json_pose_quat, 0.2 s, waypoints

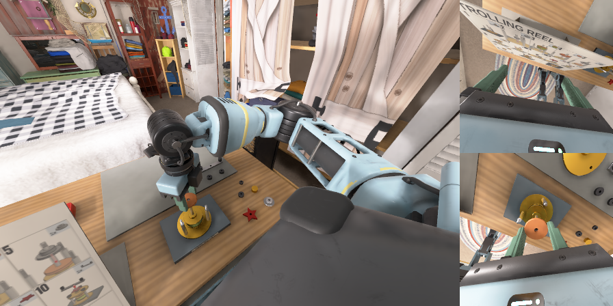R 436 -135 145, 1 1 -100, 57 -82 0, 44. L 436 283 338, 0 0 -100, 0 -100 0, 110. Base. Head -42 39. Camera 177 -57 503, 58 -52 -63, -66 -75 0
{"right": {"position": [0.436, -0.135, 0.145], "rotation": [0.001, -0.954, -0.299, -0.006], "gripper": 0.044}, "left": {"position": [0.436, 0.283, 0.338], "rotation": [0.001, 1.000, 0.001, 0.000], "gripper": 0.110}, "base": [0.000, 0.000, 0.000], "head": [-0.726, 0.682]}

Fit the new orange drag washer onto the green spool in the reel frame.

{"right": {"position": [0.436, -0.135, 0.144], "rotation": [0.002, -0.928, -0.372, -0.005], "gripper": 0.035}}
